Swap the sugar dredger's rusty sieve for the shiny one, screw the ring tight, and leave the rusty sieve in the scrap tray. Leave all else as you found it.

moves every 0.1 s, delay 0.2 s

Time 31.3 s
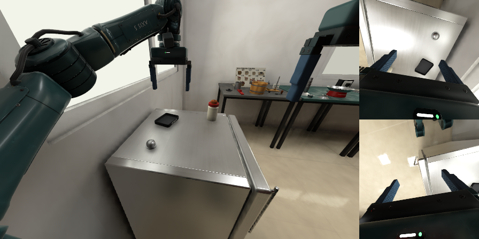C528 R566517300500600500402500519110e611497251 L492527359500600500402500519110e445505310

hold
B501497501
B504491503
B507483505
B510476507
B511472509
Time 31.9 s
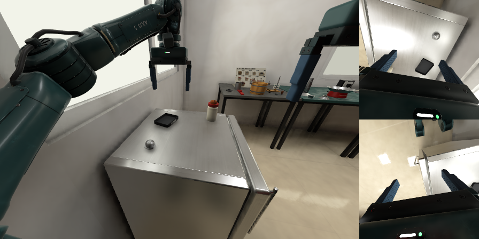C528 R568517300500600500402500518110e614497252 L494527359500600500402500518110e448505311

B512472509
B510476508
B508482506
B504490503
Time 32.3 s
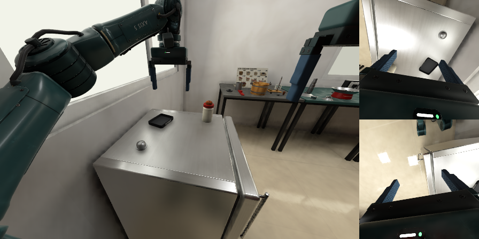C528 R568518302500600500402500518110e613498253 L493528360500600500402500517110e446506311

hold
B500500500
B501499501
B501497501
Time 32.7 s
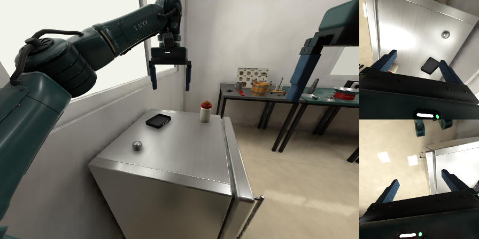C529 R566518299500600500402500519110e612499250 L492528358500600500402500519110e446507310

B501496501
B502495501
B503495502
B503494502
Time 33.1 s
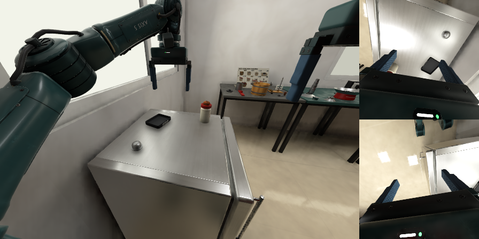C528 R567518299500600500402500519110e612499250 L493528358500600500402500519110e447507310

B503493502
B503492502
B503492503
B503492503
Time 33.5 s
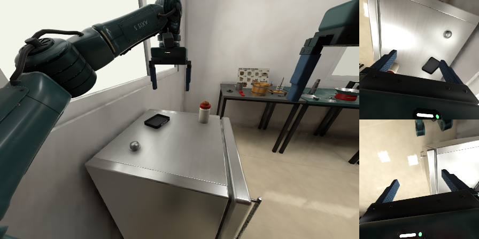C528 R568517301500600500401500516110e614497254 L492527358500600500401500516110e447505309

B504491503
B504491503
B504490503
B504490503
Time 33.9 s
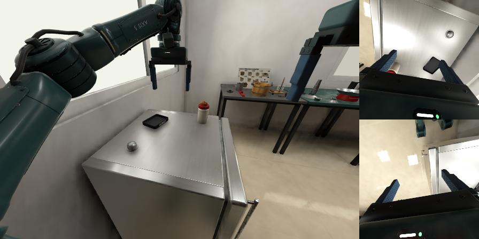C529 R567518301500600500402500518110e613498252 L492528359500600500402500518110e446506311

B504490503
B504491503
B504491503
B504491503
